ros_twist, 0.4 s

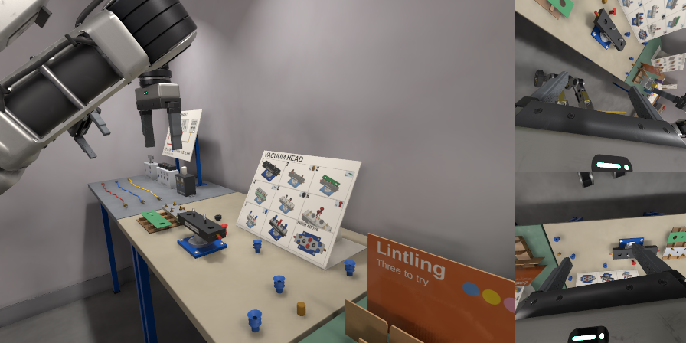R 396 -80 351, 0 0 -100, 0 100 0, 110. L 378 288 339, 24 -56 -79, 16 -78 61, 110. Base. Camera 83 -681 405, 70 69 -20, 70 -72 -5

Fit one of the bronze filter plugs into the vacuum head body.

right_twist: {linear: {x: 0.000, y: 0.000, z: 0.000}, angular: {x: 0.00, y: 0.00, z: 0.00}}
right_gripper: {position: 0.110}
left_twist: {linear: {x: 0.002, y: -0.109, z: 0.001}, angular: {x: 0.25, y: 0.14, z: -0.37}}
left_gripper: {position: 0.110}
cmd_vel: {linear: {x: 0.000, y: 0.000}, angular: {z: 0.000}}
